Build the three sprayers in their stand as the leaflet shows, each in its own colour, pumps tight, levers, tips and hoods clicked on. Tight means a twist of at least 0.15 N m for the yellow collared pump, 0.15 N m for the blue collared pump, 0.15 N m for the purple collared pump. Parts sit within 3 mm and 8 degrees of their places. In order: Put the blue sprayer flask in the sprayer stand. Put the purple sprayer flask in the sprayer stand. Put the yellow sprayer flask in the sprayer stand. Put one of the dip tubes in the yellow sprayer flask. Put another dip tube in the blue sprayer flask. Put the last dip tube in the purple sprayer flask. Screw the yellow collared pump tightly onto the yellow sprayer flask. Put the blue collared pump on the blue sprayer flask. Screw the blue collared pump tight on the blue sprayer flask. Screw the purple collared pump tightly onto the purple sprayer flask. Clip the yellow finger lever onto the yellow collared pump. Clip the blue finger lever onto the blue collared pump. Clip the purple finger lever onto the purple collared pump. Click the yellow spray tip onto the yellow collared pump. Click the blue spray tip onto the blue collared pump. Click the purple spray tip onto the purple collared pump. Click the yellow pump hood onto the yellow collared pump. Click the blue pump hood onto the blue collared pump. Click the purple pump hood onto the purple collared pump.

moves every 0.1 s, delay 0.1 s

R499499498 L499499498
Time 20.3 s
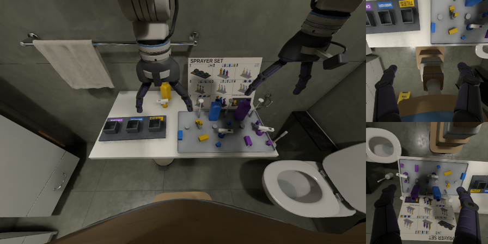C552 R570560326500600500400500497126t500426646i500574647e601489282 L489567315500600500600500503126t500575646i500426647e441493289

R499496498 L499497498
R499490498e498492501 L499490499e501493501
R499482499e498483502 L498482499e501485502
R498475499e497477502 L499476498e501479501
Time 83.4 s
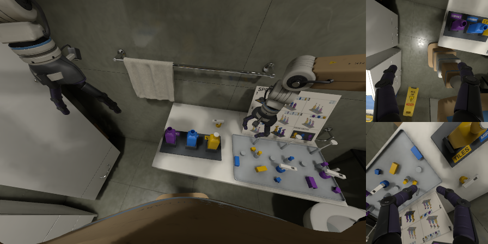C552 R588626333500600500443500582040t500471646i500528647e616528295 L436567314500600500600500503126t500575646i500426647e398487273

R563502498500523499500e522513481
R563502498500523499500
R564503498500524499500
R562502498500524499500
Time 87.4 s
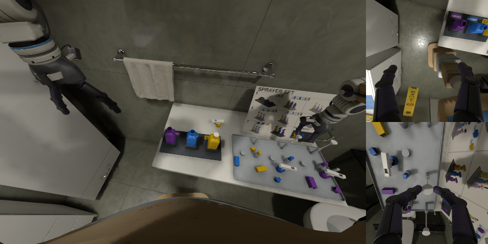C552 R650636332500600500521500598022t500482646i500520647e625543287 L435567314500600500600500503126t500575646i500426647e398487273

R498489498
R499481498
R499475498
R498473498
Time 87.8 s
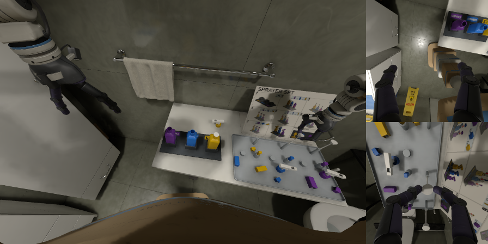C552 R650631332500600501521499598022t500482646i500520647e626541286 L435567314500600500600500503126t500575646i500426647e398487273

R498473498
R498473498
R498473498
R498475498
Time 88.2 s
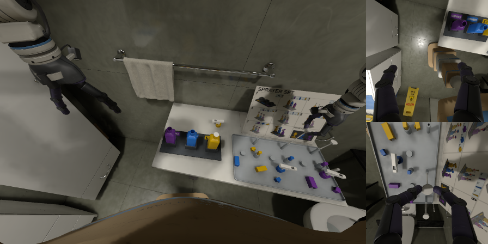C552 R650620332500600501520499598022t500482646i500520647e628535284 L435567314500600500600500503126t500575646i500426647e398487273

R498484497
hold
R499498498
hold
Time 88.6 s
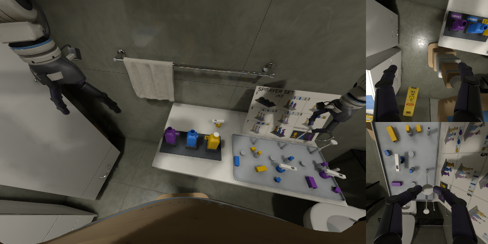C552 R650615332500600500521500598022t500482646i500520647e628532284 L435567314500600500600500503126t500575646i500426647e398487273

hold
R487496499500497500500
R474492499500493500500
R461489499500490500500
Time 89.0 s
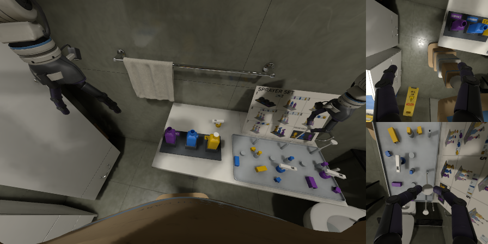C552 R647615332500600500517500598022t500482646i500520647e628532283 L435567314500600500600500503126t500575646i500426647e398487273

R451486500500487500500e501488496
R446485500500486500500e496483501
R445485500499486501500e491484507
R444486500499485501500e488484510
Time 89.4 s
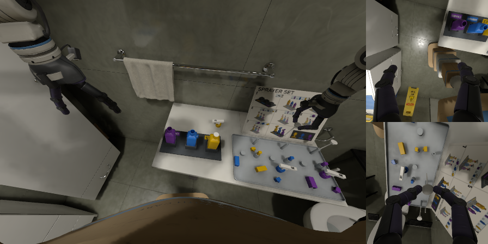C552 R627610333501600501499499600022t500482646i500520647e629527280 L435567314500600500600500503126t500575646i500426647e398487273

R444486500499485501500e485486513
R444485500500485501500e482484515
R445485500500485501500e478483517
R445485500500485501500e475484518
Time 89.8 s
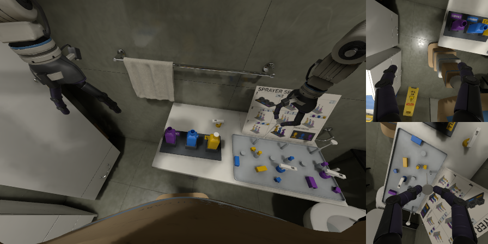C552 R604604333501600501477499597022t500482646i500520647e624520285 L436567314500600500600500503126t500575646i500426647e398487273

R445486500499485501500e472486519
R444486500499485501500e469487520
R445485500500486500500e466485518
R446485500500486500500e463484516
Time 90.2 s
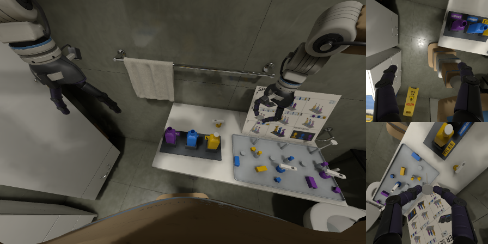C552 R581599334500600500457500590022t500482646i500520647e613513292 L436567314500600500600500503126t500575646i500426647e399487273

R445485501500485501500e461486515
R445486500500485501500e460489514
R446487500500485501500e458491512
R447489501500486501500
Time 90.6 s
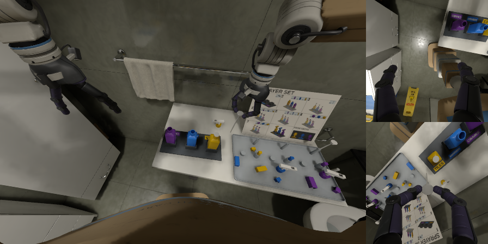C552 R558593335501600500438500579022t500482646i500520647e597507298 L436567314500600500600500503126t500575646i500426647e399487273

R446492501500485501500
R446497500500485500500
R446500500500485500500
R448502500500486501500
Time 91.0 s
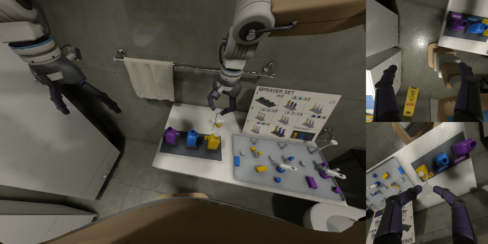C552 R535591336501600500422501563022t500482646i500520647e578505302 L436567314500600500600500503126t500575646i500426647e399487273

R452503500501487501500
R463503500501489501500
R474502499501492501500
R488501499
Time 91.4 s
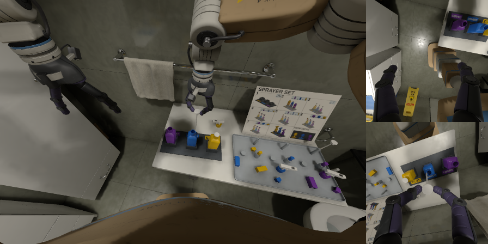C552 R516592337500600500412500548022t500482646i500520647e559508302 L436567314500600500600500503126t500575646i500426647e399487273

hold
hold
hold
hold
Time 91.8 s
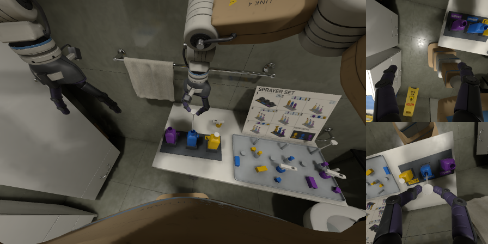C552 R514593337500600500412500547022t500482646i500520647e556509302 L436567314500600500600500503126t500575646i500426647e399487273

hold
hold
R503499498
R505499499
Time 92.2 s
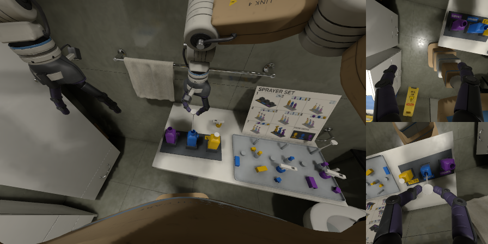C552 R514593337500600500412500547022t500482646i500520647e556509302 L436567314500600500600500503126t500575646i500426647e399487273

hold
hold
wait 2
R502499498
hold
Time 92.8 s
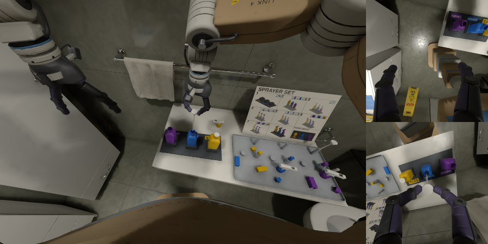C552 R515593337500600500412500547022t500482646i500520647e557509302 L436567314500600500600500503126t500575646i500426647e399487273

hold
hold
R502506500
R502514502e496507502
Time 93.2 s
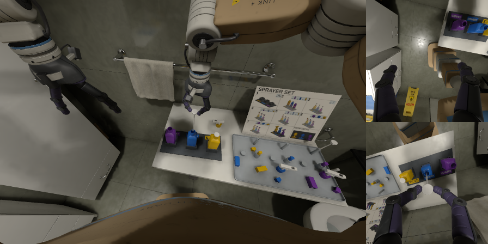C552 R515593337500600500412500547022t500482646i500520647e557509302 L436567314500600500600500503126t500575646i500426647e399487273

R502519501
R502520500
R503526499
R503533499
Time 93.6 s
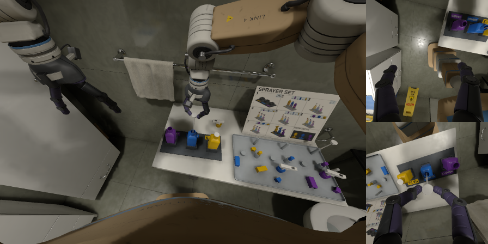C552 R515600338500600500412500547022t500482646i500520647e556512304 L436567314500600500600500503126t500575646i500426647e399487273

R502537498
R502537498
R502533498
R501527498
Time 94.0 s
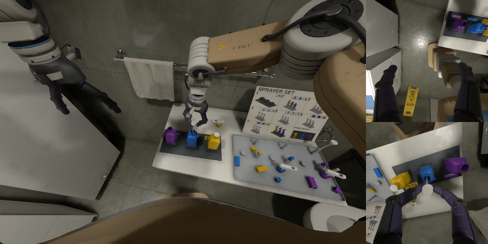C552 R516616338500600500412500547022t500482646i500520647e556522307 L436567314500600500600500503126t500575646i500426647e399487273

R501522498
R502518498
R501517498
R501515499
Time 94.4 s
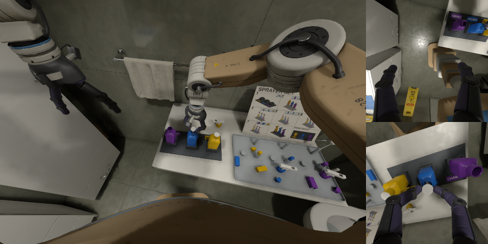C552 R516626338500600500412500547022t500482646i500520647e555530308 L436567314500600500600500503126t500575646i500426647e399487273

R501508499
hold
hold
hold
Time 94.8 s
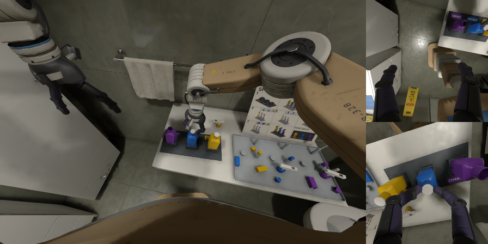C552 R516631338500600500411500547022t500482646i500520647e554533308 L436567314500600500600500503126t500575646i500426647e399487273

Rt500502500i500497499
Rt500501500i500499500
Rt500498500i500502500
Rt500496500i500504500
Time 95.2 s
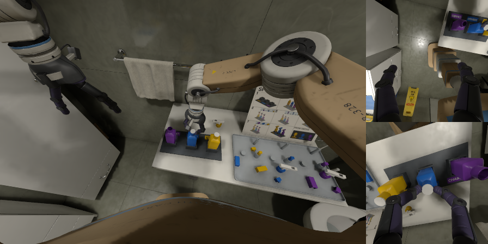C552 R516631338500600500412500547022t500481646i500521647e554533308 L436567314500600500600500503126t500575646i500426647e399487273

Rt500492500i500507500
Ri500505500
Ri500502500
hold
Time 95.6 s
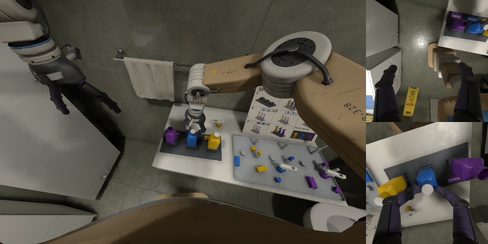C552 R516631338500600500412500547035t500474646i500526647e554533308 L436567314500600500600500503126t500575646i500426647e399487273

R503493499
R504483499
R512479498500503500500t500498500i500501500
R524484497500506500500
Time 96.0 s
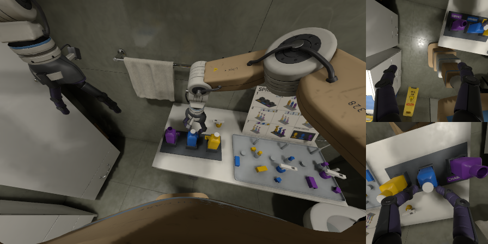C552 R516628338500600500412500547037t500473646i500527647e556531308 L436567314500600500600500503126t500575646i500426647e399487273

R540491497500510500500
R552496496499513500500
R560498496499515500500e551496500
R563499495499516500500e550497496
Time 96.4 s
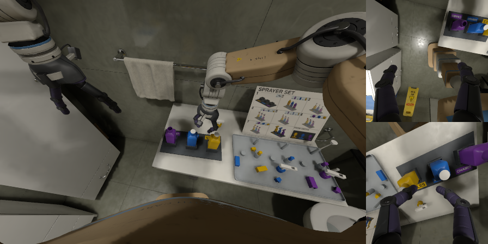C552 R531624337500600501419499558039t500471646i500527647e571527310 L436567314500600500600500503126t500575646i500426647e399487273

R563500495499517500500e551498492
R562501496500517500500e547500489
R562502496500516499500
R561502496500516499500
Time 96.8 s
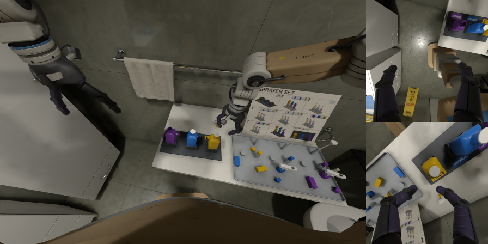C552 R557624336499600500435499576040t500471646i500527647e594526306 L436567314500600500600500503126t500575646i500426647e399487273

R562502496499516500500
R562502496500516500500e539511479
R562501496500516499500
R562502496500516499500
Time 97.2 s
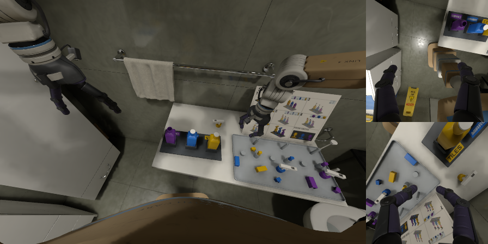C552 R583626334499600500455500589040t500471646i500527647e613528297 L436567314500600500600500503126t500575646i500426647e398487273

R560502496500516499500
R561502496500516499500
R561501496500516499500
R560501496500516499500
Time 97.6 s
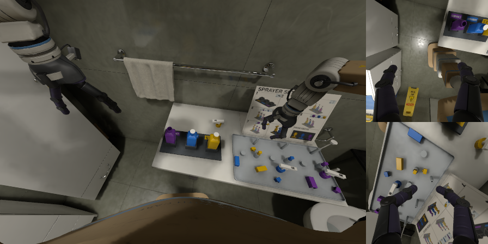C552 R610627333500600500477500597040t500471646i500527647e625531287 L436567314500600500600500503126t500575646i500426647e398487273

R561501496500517499500e510512491
R561501496500517499500
R558502496500516499500
R552501497501514499500
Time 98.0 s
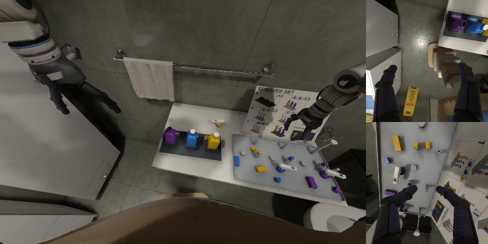C552 R636628331499600499502501600040t500471646i500527647e629535283 L435567314500600500600500503126t500575646i500426647e398487273

R543500498501511499500
R530500498500508499500
R517499499500505499500e483515517
R506498499e490509509
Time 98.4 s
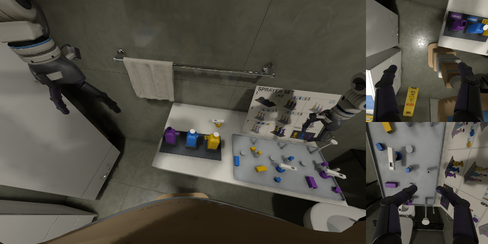C552 R655629330499600499519501598040t500471646i500527647e624541288 L435567314500600500600500503126t500575646i500426647e398487273

Re496503503
hold
hold
B499497500
